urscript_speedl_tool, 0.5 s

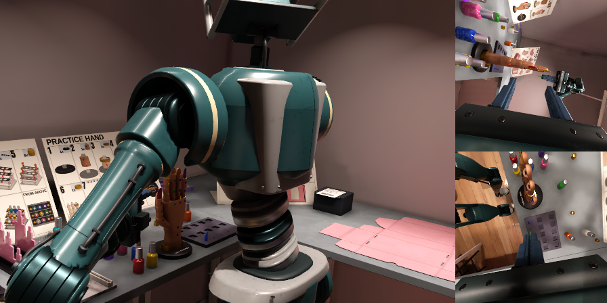R -39 258 1284, -11 99 -9, -80 -4 60, 2. L -172 344 1046, 26 0 97, 0 -100 0, 56. Base. Camera 527, 1 18 98, 100 -7 0

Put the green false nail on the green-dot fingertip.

speedl(in_tool([0.173, 0.011, -0.038, 0.00, 0.00, 0.00]), a=5) # right
rq_move(255) # right
speedl(in_tool([0.000, 0.000, 0.000, 0.00, 0.00, 0.00]), a=5) # left
rq_move(125) # left
set_base([0.000, 0.000, 0.000])
